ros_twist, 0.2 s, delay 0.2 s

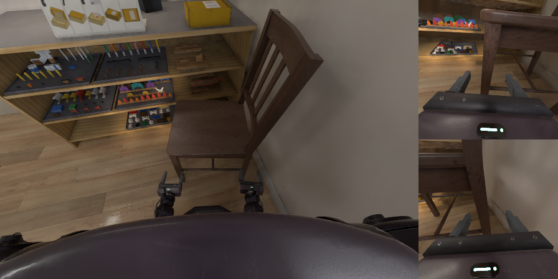R 400 -244 342, 95 -19 -24, -18 -98 8, 80. L 412 179 337, 97 -6 -25, -6 -100 0, 80. Base. Head -3 56. Camera 123 -4 1084, 56 -3 -83, -5 -100 0

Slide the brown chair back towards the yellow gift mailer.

right_twist: {linear: {x: 0.000, y: 0.000, z: 0.000}, angular: {x: 0.00, y: 0.00, z: 0.00}}
right_gripper: {position: 0.080}
left_twist: {linear: {x: 0.000, y: 0.000, z: 0.000}, angular: {x: 0.00, y: 0.00, z: 0.00}}
left_gripper: {position: 0.080}
cmd_vel: {linear: {x: 0.000, y: 0.000}, angular: {z: 0.00}}
head: {pan: 0.00, tilt: -0.46}
